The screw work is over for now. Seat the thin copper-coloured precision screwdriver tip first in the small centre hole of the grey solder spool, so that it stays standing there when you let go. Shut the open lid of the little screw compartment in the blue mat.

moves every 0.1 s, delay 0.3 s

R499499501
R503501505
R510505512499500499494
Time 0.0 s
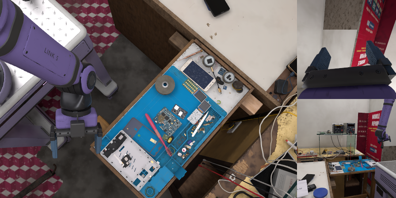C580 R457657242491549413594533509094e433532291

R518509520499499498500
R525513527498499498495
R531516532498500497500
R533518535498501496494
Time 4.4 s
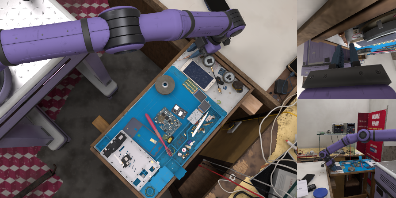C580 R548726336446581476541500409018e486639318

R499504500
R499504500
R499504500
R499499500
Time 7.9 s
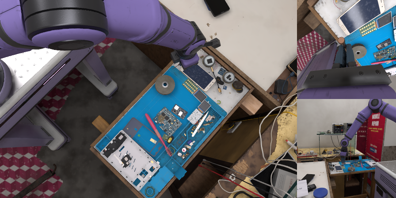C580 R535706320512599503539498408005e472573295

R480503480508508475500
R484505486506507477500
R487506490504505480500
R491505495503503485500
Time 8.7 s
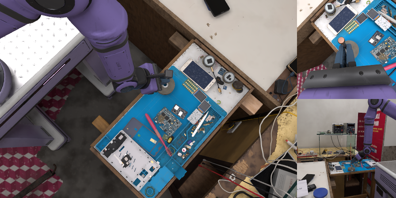C580 R520708304572568515521500402005e471571308

hold
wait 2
R500500501
hold
hold
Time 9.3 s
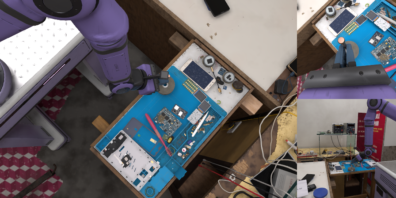C580 R519708304575565515520500402005e472573308

hold
R500504500
R501510500
R502512500
R503511501
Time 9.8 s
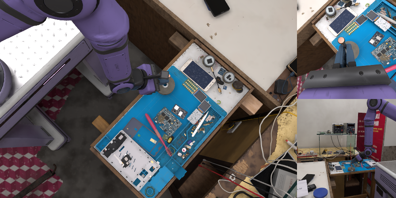C580 R520709304575565515520500402005e472573308

R502510501
R501507501
R501505500
R501504500
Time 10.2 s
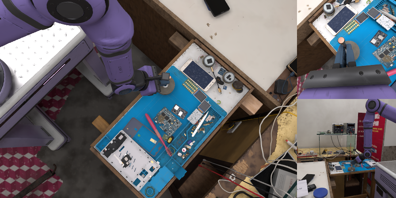C580 R521714305574565515520500402005e475578309

hold
hold
R499499500
hold
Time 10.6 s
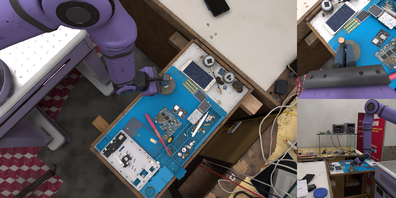C580 R522717305575565515520500402005e476581309

hold
hold
R499499500500500500514
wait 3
R496498500
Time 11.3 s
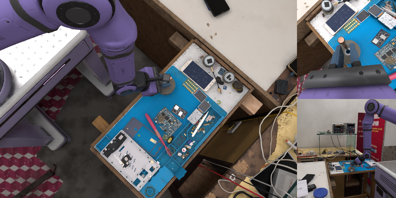C580 R522717305575565515520500402019e476581308

R488497498
R484495492500501500496
R489492479500505501500
R498491465500509502496
R507491456501511502500
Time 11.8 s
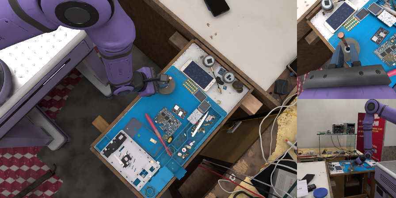C580 R519716304575565515520500402019e476580308

R512491451501512502497e497493476
R514492449500513502500
R514491449500514502494
R514491450500514502500
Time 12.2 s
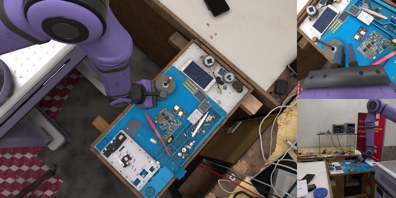C580 R519713287574567505506501400006e475577300

R514492449500513502500
R514495449500513502500
R514497448500514502500
R514499449500514502500
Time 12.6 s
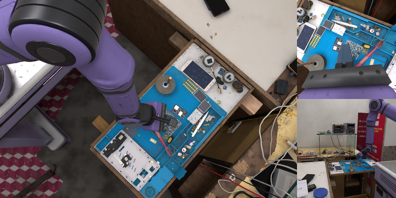C580 R526709265571569490485502401000e473574290

R513500449501513502500e502508483
R513499449501513502500e503510484
R514499449500514503500e503511484
R513500449500514503500e504513484
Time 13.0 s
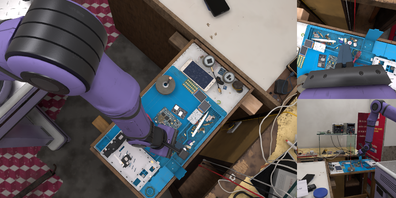C580 R532709242566572477465501406000e473575280

R514503454500512502500e505517485
R515512468
R514519482
R507519493
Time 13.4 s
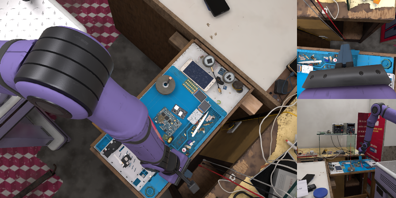C580 R539709219557574465447501415000e474580273

R502514499
R500506501
hold
hold
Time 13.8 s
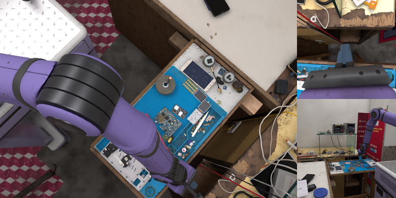C580 R544717212555575463444500417000e477589267

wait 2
R490493509
R481489517
R480491519500500501500
R482496516502501503500
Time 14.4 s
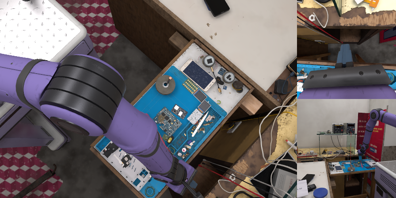C580 R544718212555575463445500417000e478591267

R483501516503500504500
R484505516503500504500
R486511514503500504500
R489514510502500504500
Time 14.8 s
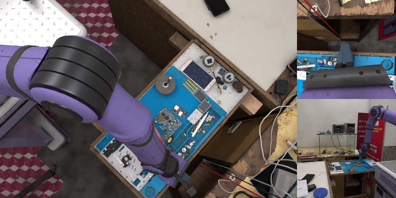C580 R536715219554576464444500417000e476584272

R491515507502500503500
R494513506501500502500
R496510503
R497507502
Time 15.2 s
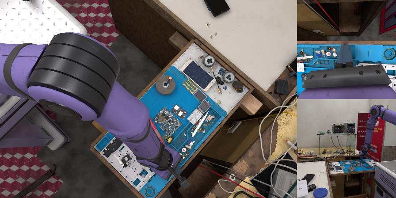C580 R530720225549581467444500417000e476585273

R498505500
R499503501
R500501501
R499500500
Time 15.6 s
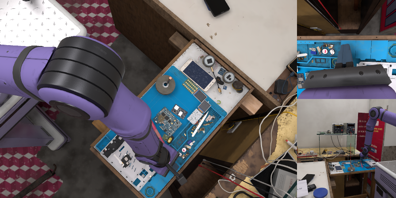C580 R528725226548582468444500417000e478588273

R499501500
hold
hold
R500490501
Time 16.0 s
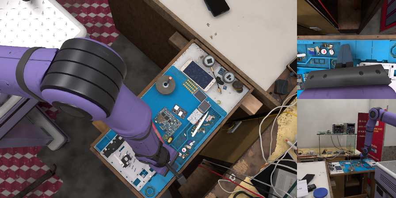C580 R528726227548582468444500417000e478589273

R498479502500500500540
R490469507500500500540
R482465512500500500540
R480468513500500500540
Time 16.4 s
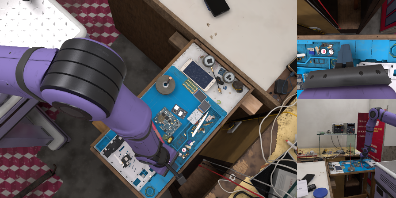C580 R528726227547582468444500417000e478588273

R484475510500500500540
R491485506500500500533
Re499497504
R499499500
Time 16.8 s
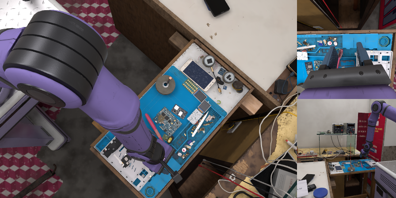C580 R522712231548582468444500417061e472574277

hold
hold
hold
hold
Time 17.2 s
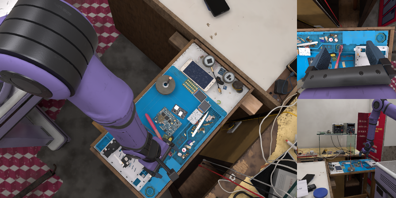C580 R520708232547582468444500417094e470571279

hold
hold
hold
hold
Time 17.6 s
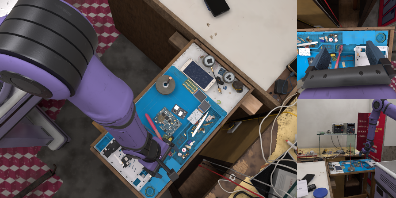C580 R520708232547582468444500417094e470571279

hold
hold
hold
hold
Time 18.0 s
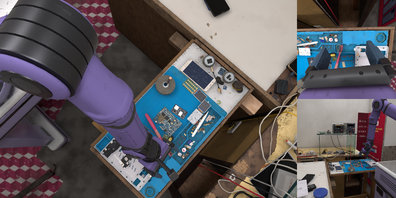C580 R520708232547582468444500417094e470571279

done
